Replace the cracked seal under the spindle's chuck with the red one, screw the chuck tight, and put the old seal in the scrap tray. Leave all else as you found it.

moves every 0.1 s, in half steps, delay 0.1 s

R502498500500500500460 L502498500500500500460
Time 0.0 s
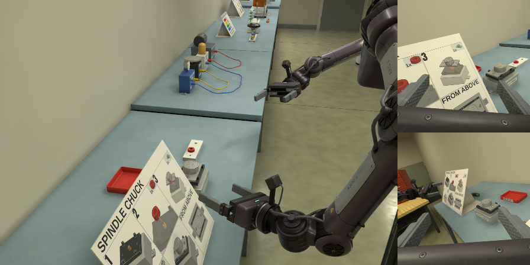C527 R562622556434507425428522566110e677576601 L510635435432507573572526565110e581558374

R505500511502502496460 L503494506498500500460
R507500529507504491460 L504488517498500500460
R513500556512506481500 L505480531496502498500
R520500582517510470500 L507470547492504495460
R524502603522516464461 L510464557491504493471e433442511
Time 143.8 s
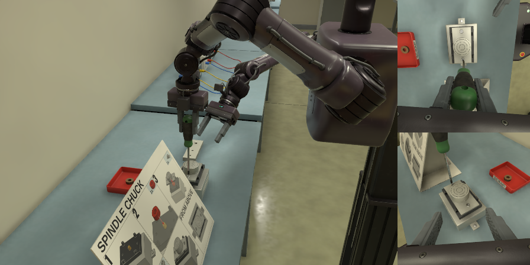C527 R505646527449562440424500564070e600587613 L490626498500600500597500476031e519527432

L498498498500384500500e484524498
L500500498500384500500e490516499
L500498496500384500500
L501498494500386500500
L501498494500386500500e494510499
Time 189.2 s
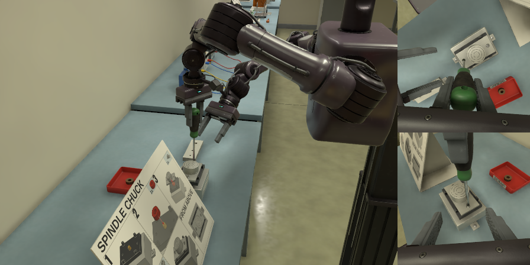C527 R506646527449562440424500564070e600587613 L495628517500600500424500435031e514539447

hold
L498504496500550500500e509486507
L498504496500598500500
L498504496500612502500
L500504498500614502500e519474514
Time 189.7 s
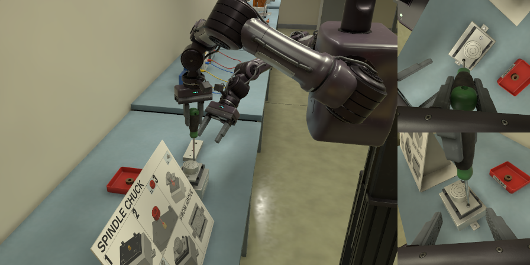C527 R506646527449562440424500564070e600587613 L494628517500600500403500476031e516536448

L498504498500616502500
L500504498500616502500e522474518
L498504500500616500500
L500504500500616500500
L502504500502614502500e524476520
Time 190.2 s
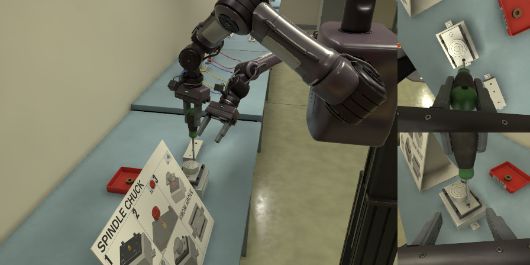C527 R506646527449562440424500564070e600587613 L493628517501600500434500575031e522528451

L502504500502614502500e517484516
L502504500500616502500e505498511
L502504500500616500500e499506508
L502504500500614500500e498506504
L504504498502614500500e498504504
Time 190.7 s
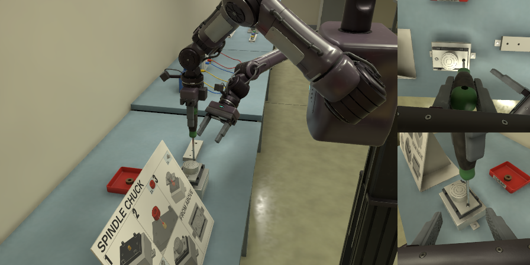C527 R506646528449562440424500564070e600587613 L493628518500600500536500593031e526524454

L504504498502616500500e498502504
L504504498502616500500e498504504
L504504498500616500500e498506504
L506504499500616500500e498506504
L506504497500614500500e496506502
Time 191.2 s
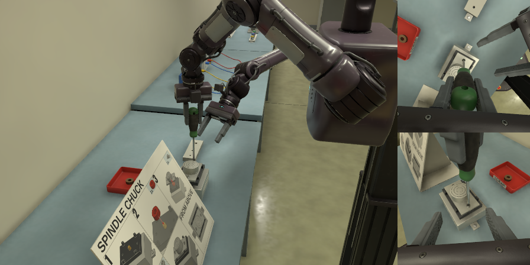C527 R506646527449562440424500564070e600587613 L494628518500600500599500510031e526524454

L506504497500614500500e500502504
L505504494500614500500e502500504
L505504494500608500500e500502502
L503494494500568500500
L502486496500516500500
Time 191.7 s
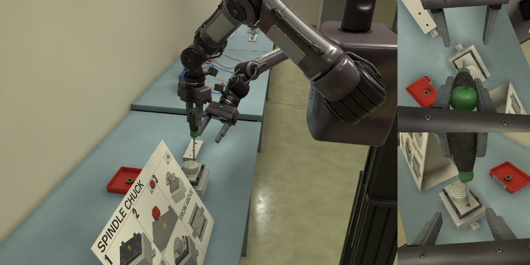C527 R506646527449562440424500564070e600587613 L495628518500600500562500421031e527523454

L500486498500454500500
L500494498500408500500
L500498498502388500500
L498498498502384500500
L498498498500386500500
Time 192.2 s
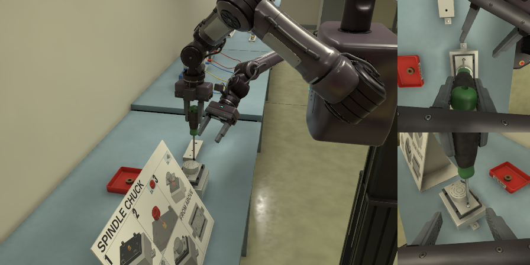C527 R506646527449562440424500564070e600587613 L494626518500600500597501477031e523526452

L500500498500386500500
L500500498500384500500
L500498496500384500500e486524497
L499498494500384500500
L501498494500386500500e488520497
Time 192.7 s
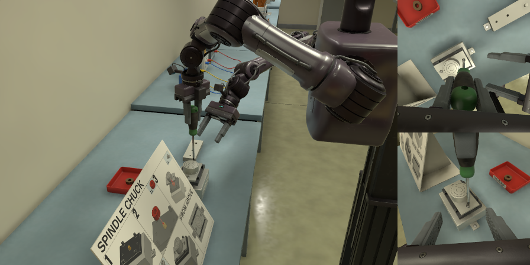C527 R506646527449562440424500564070e600587613 L493626518500600500564500577031e517534449

L503500494500386500500e494510499
L503498494500384500500e500502502
L503498494500384500500e502500500
L503498494500384500500e500502500
L503498494500384500500e498504500
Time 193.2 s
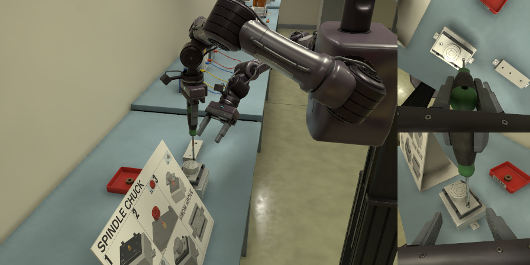C527 R506646527449562440424500564070e600587613 L493626517500600500459500591031e516537448

L505498494500384500500e498504500
L507500495500384500500e500502500
L506498497500386500500e502498502
L506498499502384500500e500502502
L506498499502386500500e500502502
